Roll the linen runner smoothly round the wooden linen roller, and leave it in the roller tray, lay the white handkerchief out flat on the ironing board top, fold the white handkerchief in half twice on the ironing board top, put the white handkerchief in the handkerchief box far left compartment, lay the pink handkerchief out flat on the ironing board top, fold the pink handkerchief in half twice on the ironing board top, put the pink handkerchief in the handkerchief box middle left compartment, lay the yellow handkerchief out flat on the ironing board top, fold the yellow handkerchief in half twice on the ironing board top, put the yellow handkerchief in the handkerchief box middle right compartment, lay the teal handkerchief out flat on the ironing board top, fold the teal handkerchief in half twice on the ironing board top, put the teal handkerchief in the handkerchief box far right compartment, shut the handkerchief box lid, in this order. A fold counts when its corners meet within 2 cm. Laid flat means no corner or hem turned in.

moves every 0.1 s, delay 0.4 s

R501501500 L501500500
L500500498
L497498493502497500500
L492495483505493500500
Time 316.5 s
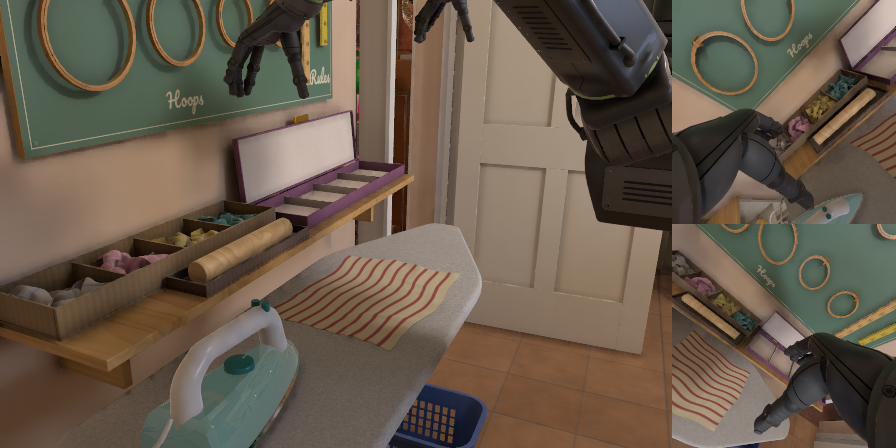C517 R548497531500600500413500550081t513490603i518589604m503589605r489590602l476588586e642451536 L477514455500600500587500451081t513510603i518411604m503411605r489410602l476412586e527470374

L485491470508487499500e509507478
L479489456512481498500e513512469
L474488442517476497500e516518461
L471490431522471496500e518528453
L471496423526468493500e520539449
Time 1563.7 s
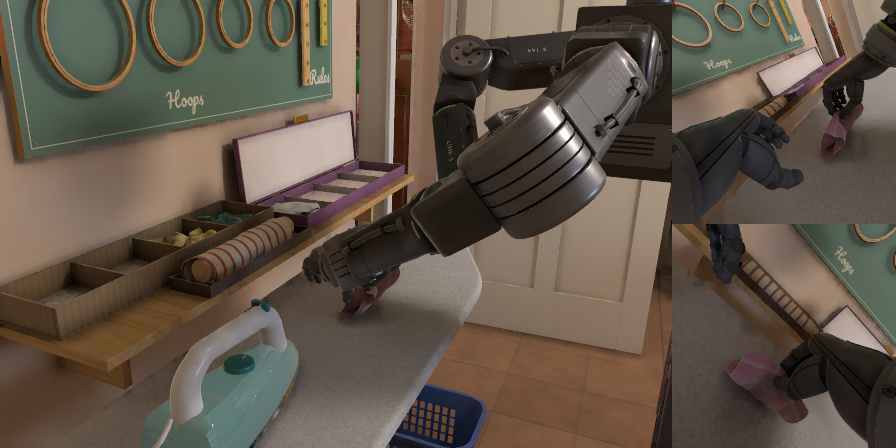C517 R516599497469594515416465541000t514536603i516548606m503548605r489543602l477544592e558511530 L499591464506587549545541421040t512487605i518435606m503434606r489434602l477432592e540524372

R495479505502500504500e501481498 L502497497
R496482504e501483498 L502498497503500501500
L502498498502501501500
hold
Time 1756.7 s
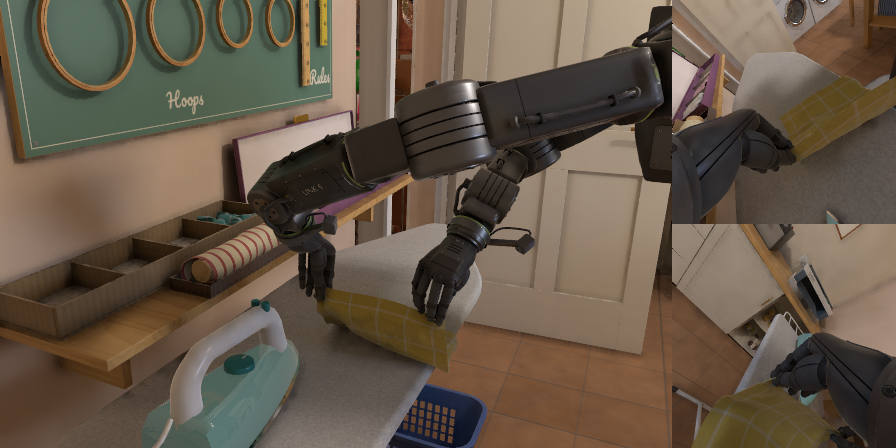C517 R535595444473596501448486416000t514537605i520541605m506540606r489538603l477540592e592548530 L492595466504599487459490409000t514464605i520458606m505462605r489462602l477460592e528521406

R510480517503501500500 L510479515501501499500
R510479517503501500500 L511479516
R511479517503501500500 L511479516501501499500
R511480517503500499500 L511479517
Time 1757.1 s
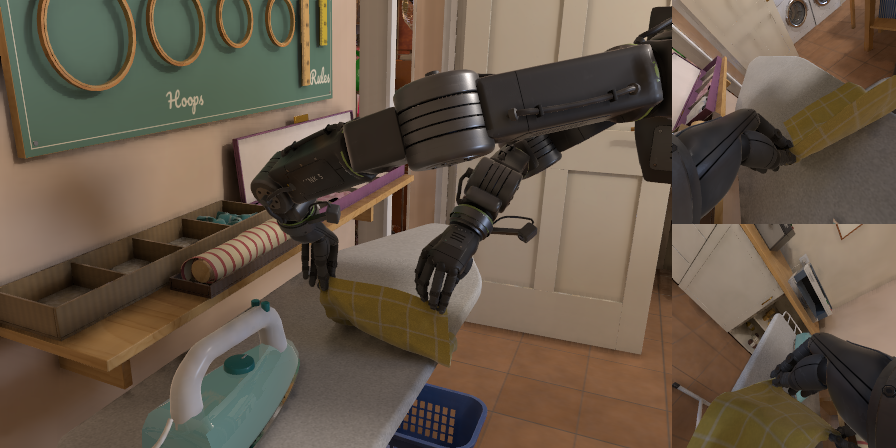C517 R536590447472596503448488415000t514537605i520541605m506540606r489538603l477540592e593549533 L494591469505599487459490409000t514464605i520458605m505462605r489462602l477460592e528518407

R511481517503500499500 L510480517502500499500
R510481518503500499500e497482518 L510481518
R510481519503500499500e497481519 L510481519502500499500
R510481520503501499500e498481520 L510481520502500499500
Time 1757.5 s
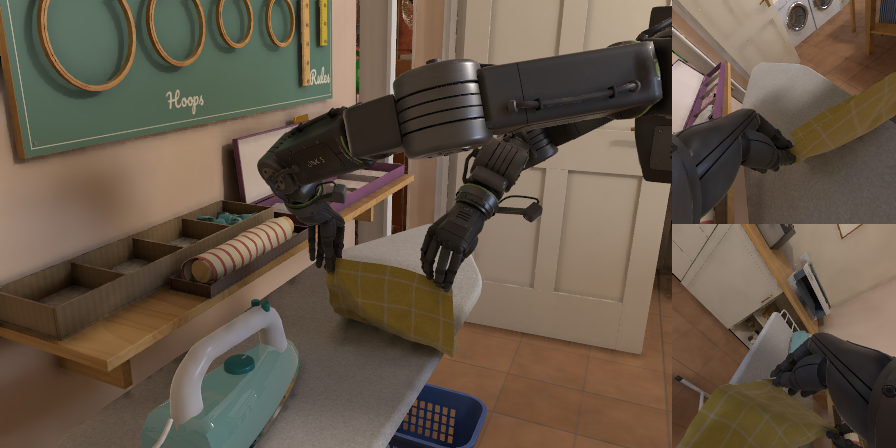C517 R539584452472596506448490415000t514537605i520541605m506540606r489538603l477540592e593547538 L497584474506599488458491409000t514464605i520458605m505462605r489462602l477460592e527516407

R511480521 L510481520503500498500
R512480522502501498500 L509481520
R512480522502501498500 L510481520503500499500e498491508
R512481521503501498500 L510482519503499499500
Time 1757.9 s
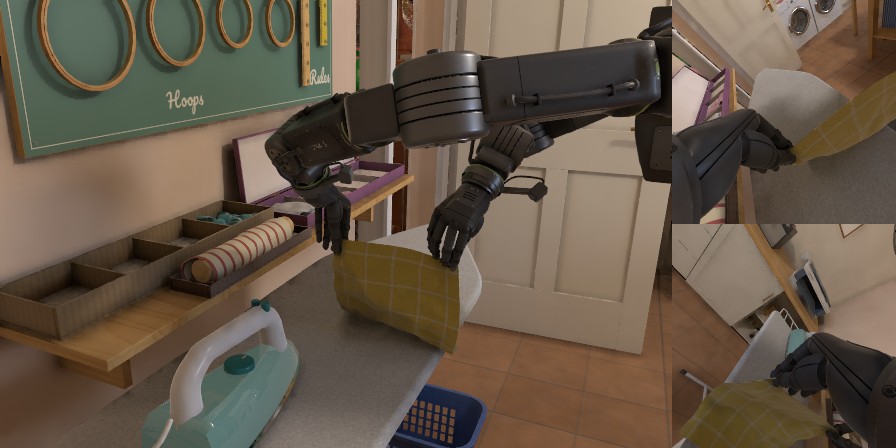C517 R542578458473596509448493415000t514537605i520541605m506540606r489538603l477540592e593542543 L500578479506599490458493409000t514464605i520458605m505462605r489462602l477460592e527513408

R511483520 L510484519
R510486519503501498500 L509486519502499499500
R510489518 L509488519502500499500
R510490519e505486517 L509490519502500499500
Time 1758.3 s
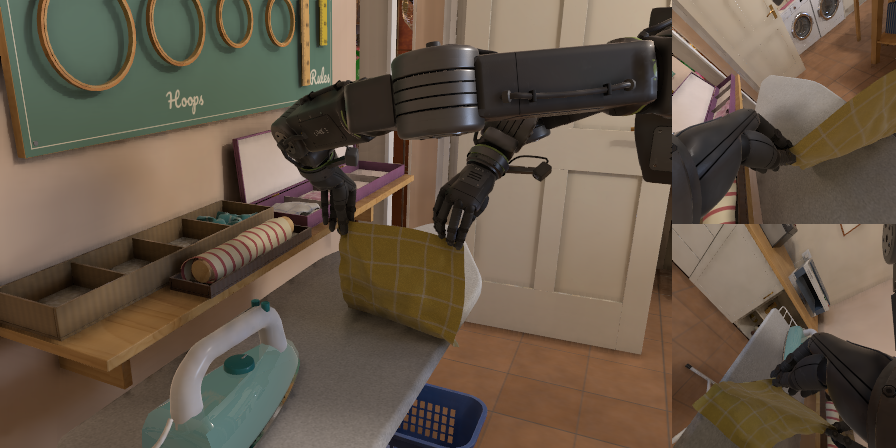C517 R545571464474596511447496416000t514537605i520541605m506540606r489538603l477540592e593538549 L502572486508599492458496409000t514464605i520458605m505462605r489462602l477460592e526511410

R510492519e507486518 L510492518
R510493517 L510493518
R511494516 L510493518
R511495516 L509494517
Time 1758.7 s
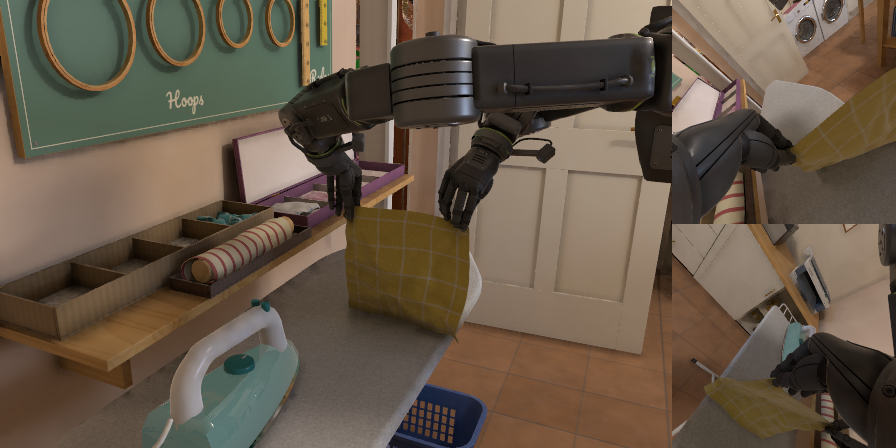C517 R548566470476596514446498416000t514537605i520541605m506540606r489538603l477540592e595534554 L505568492509599494459498409000t514464605i520458605m505462605r489462602l477460592e526509412

R511495516 L509495517
R510496516 L509496516
R509497515 L509496516
R508498514 L509497515
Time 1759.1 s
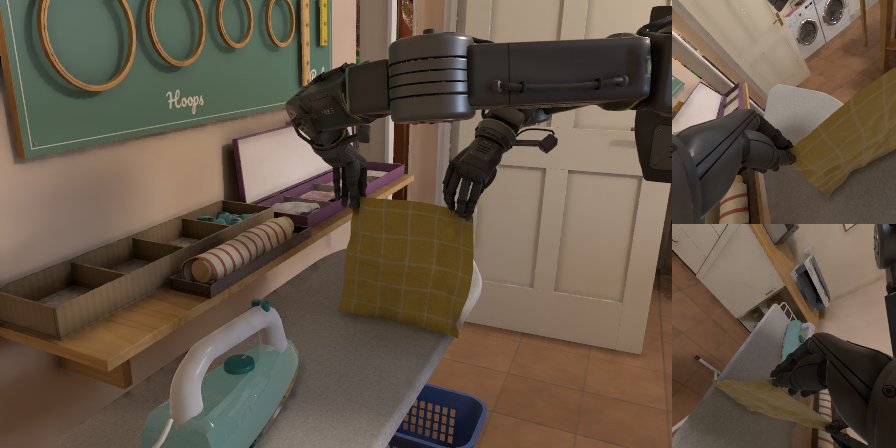C517 R550564476476596514446499416000t514537605i520541605m506540606r489538603l477540592e597531560 L507565497509599495459500409000t514464605i520458605m505462605r489462602l477460592e526509415

R508499513 L509498514e499496511
L507499510
R505500505
hold
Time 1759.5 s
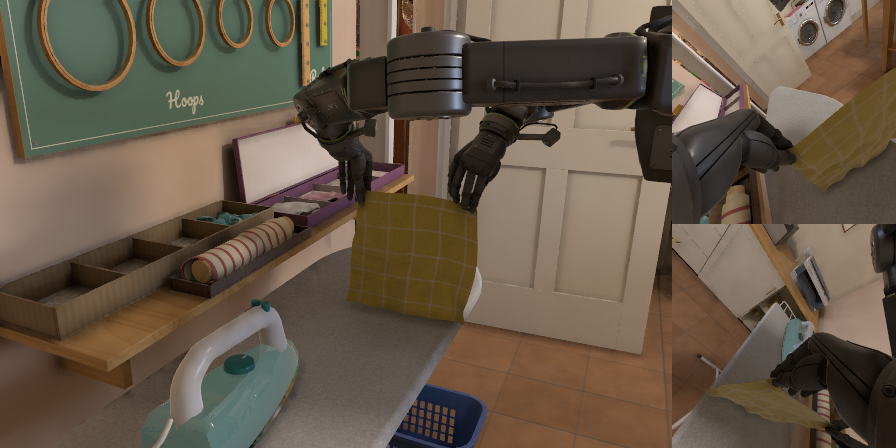C517 R553562481476596514446499416000t514537605i520541605m506540606r489538603l477540592e601530564 L510564502509599495459500409000t514464605i520458605m505462605r489462602l477460592e525508419

hold
hold
R501501500
hold
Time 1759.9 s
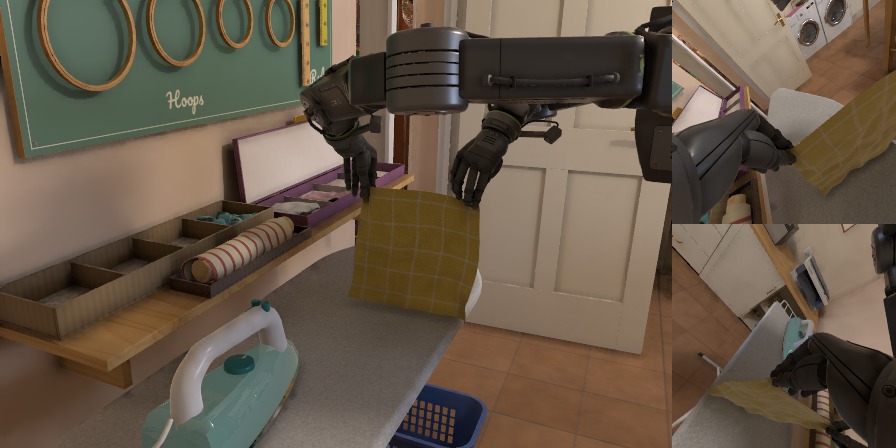C517 R555562484476596514446499416000t514537605i520541605m506540606r489538603l477540592e603529567 L512563506509599496459500409000t514464605i520458605m505462605r489462602l477460592e525507421

hold
hold
hold
hold
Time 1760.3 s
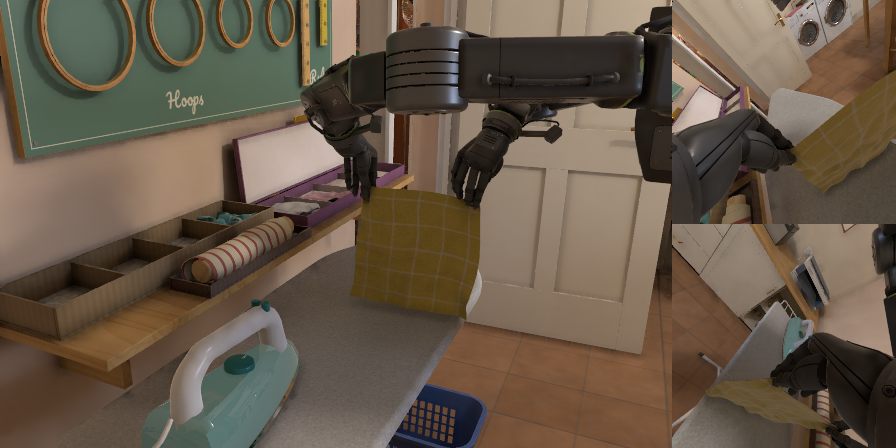C517 R555562484476596514446499416000t514537605i520541605m506540606r489538603l477540592e603529567 L512563506509599496459500409000t514464605i520458605m505462605r489462602l477460592e525507421

hold
R500502496501500499500 L500502496
R498504493 L499503492501500499500
R497506490502500499500 L498505489502500499500
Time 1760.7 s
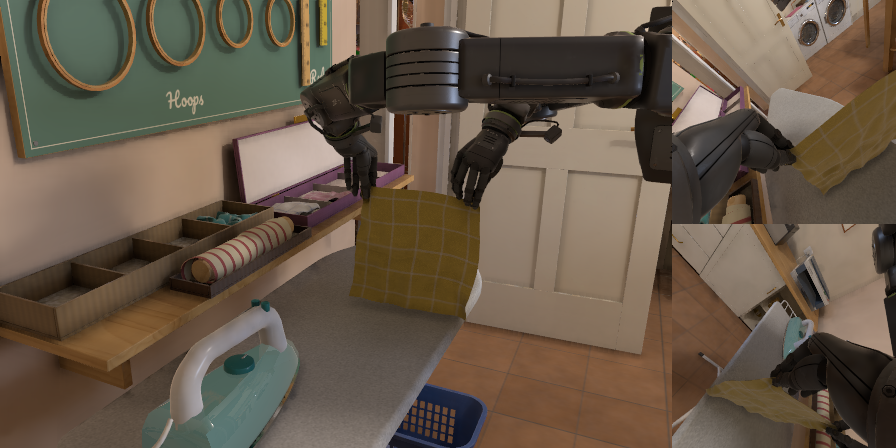C517 R555562484476596514446499416000t514537605i520541605m506540606r489538603l477540592e603529567 L512563506509599496459500409000t514464605i520458605m505462605r489462602l477460592e525507421

R496507489502500499500 L497506487
R495509489502501498500 L497507487502500499500
R494510489502501498500 L496508487502500499500
R494511488502501498500e488498487 L496509487502500499500
R494511486502500499500e486494486 L495510487503500499500
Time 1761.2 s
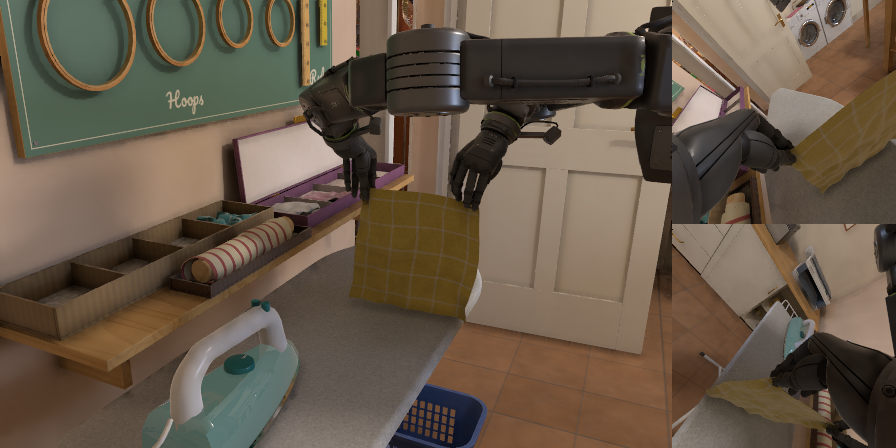C517 R554563483477596515446501416000t514537605i520541605m506539606r489538603l477540592e602530566 L512563504510599496459501409000t514464605i520458605m505462605r489462602l477460592e525508420

R494511485503501499500e485492486 L495511487503500499500
R494512485e485492484 L495511487503500498500
R493512485503501499500 L495512487503500498500
R494513485503501498500 L495513486
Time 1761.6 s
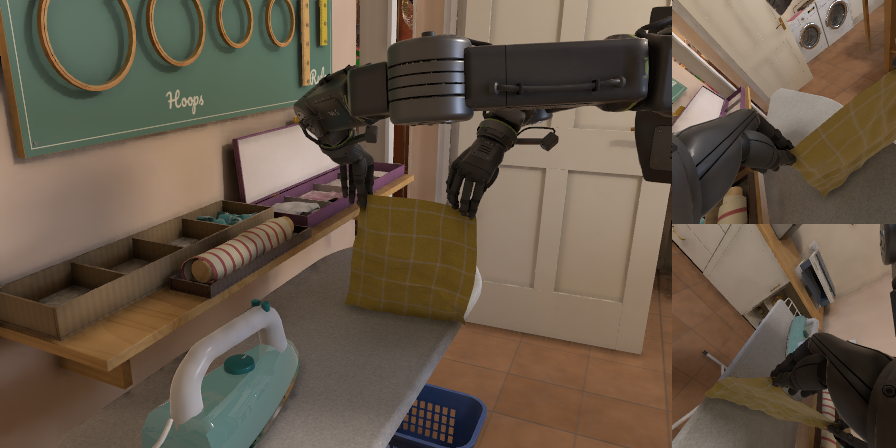C517 R552566480479596518445504416000t514537605i520541605m506539606r489538603l477540592e598530562 L510566501511599499459503409000t514464605i520458605m505462605r489462602l477460592e525510416

R494513484 L494513486503499499500
R493514483502501498500 L493514485503499499500
R493514482502501499500 L493514484e502507492
R493515481 L492515483502500499500e503506492
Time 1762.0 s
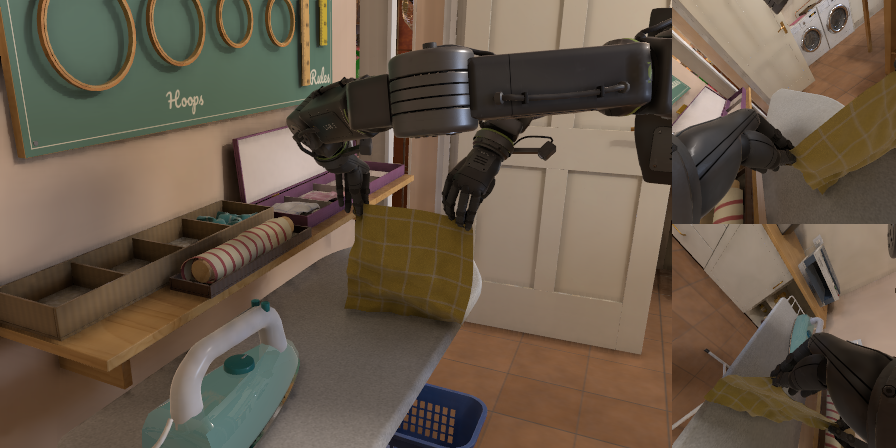C517 R550569475481596520445507417000t514537605i520541605m506539606r489538603l477540592e594528557 L508569497513599502459507409000t514464605i520458605m505462605r489462602l477460592e526513413

R492516480 L492516482
R491517479501500500500 L491517480502500499500
R489516478501500499500e493513473 L491517480
R490516476502500499500e493514471 L491517479
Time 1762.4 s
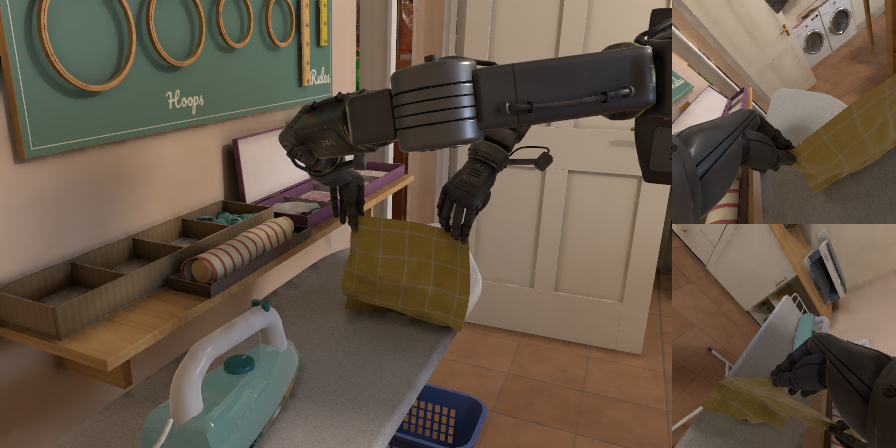C517 R548573470483596523444510418000t514537605i520541605m506539606r489538603l477540592e590529551 L506573492514599505460510409000t514464605i520458605m505462605r489462602l477460592e527515410

R490516476e494513471 L491516480501500500500
R490516477e494510472 L491515480
R490516478501501500500 L490515480501499500500
R490516478e498512473 L490516479
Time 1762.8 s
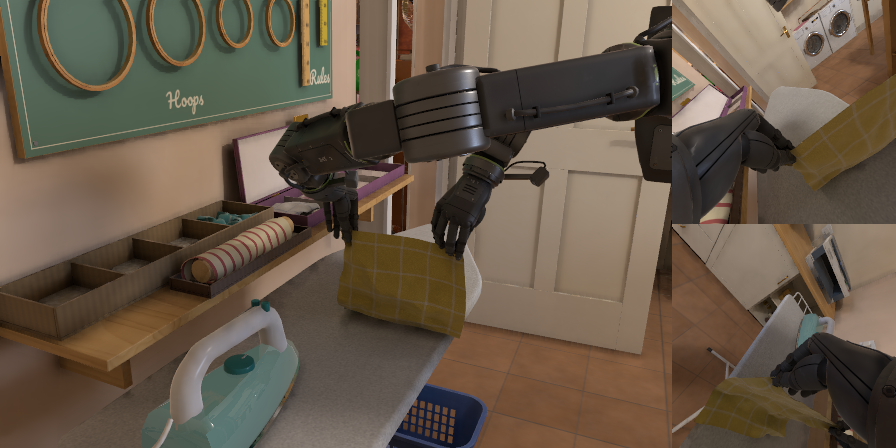C517 R545578464484596525444512418000t514537605i520541605m506539606r489538603l477540592e588531544 L503578487515599507460512409000t514464605i520458605m505462605r489462602l477460592e528518408

R490515478 L490514479
R491514478 L491513479500500500500
R491513479e501514475 L491512479
R492512479e503517474 L491512480
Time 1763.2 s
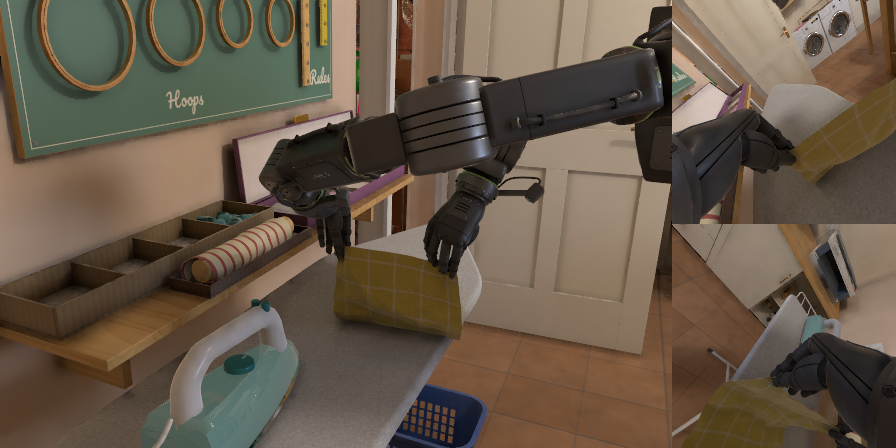C517 R541583457485595526444514418000t514537605i520541605m506539606r489538603l477540592e586535535 L500583481515599508460513409000t514464605i520458605m505462605r489462602l477460592e528520405

R491512479e503515473 L491512480
R490510479 L492510481
R492507485 L495507486
R496504491
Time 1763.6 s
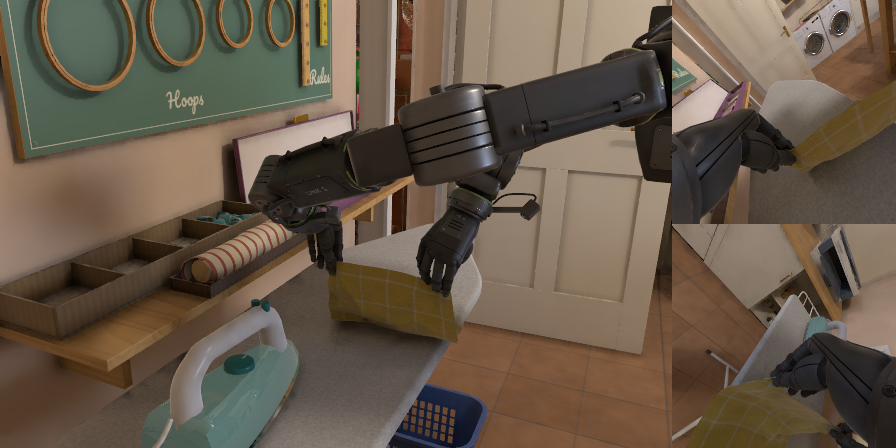C517 R538587450486595527443514419000t514537605i520541605m506539606r489538603l477540592e585538527 L497587474515598508461514409000t514464605i520458605m505462605r489462602l477460592e529523404

L500502497
hold
hold
hold
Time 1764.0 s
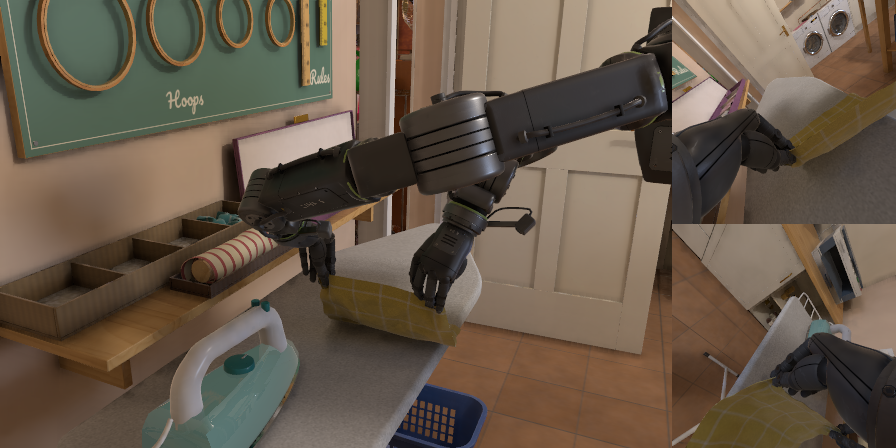C517 R534590444486595527443514419000t514537605i520541605m506539606r489538603l477540592e586542519 L494590468515598508460514409000t514464605i520458605m505462605r489462602l477460592e530524403

R504504507494498504500 L504503505494501503500
R508507514489495507500 L507506510489501506500
R511510521484494510500 L510508516483501508500e494487513
R513512524482493511500 L510509518481501509500e493485518
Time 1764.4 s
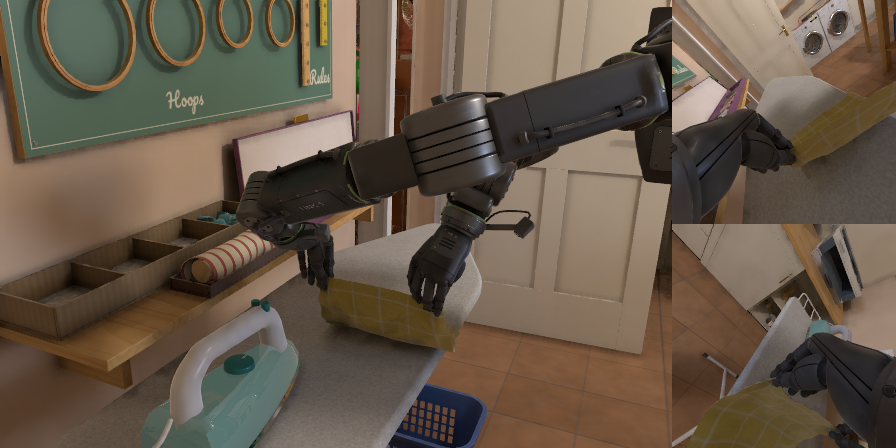C517 R534591443485595527443514419000t514537605i520541605m506539606r489538603l477540592e586542518 L493590467515598508460514409000t514464605i520458605m505462605r489462602l477460592e530525403

R512512524482493512500 L510509519480501509500e492485523
R512513523482493511500 L509510517481501509500e493488525
R511513521486494509500 L509511517485501507500e494493524
R510512519490496506500 L508510517490501505500e496497522
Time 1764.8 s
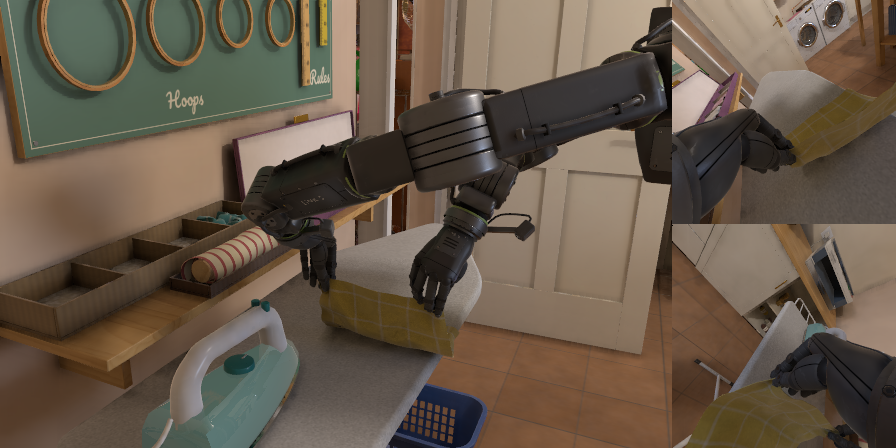C517 R535592446479596518446504416000t514537605i520541605m506539606r489538603l477540592e589545525 L494592469511599499459504409000t514464605i520458605m505462605r489462602l477460592e529523405

R510513518494497504500 L507511516494501503500
R509512518496498503500 L505511516496501503500
R509512517497499502500 L505512515496501502500
R509512517497499502500 L506512515496500502500
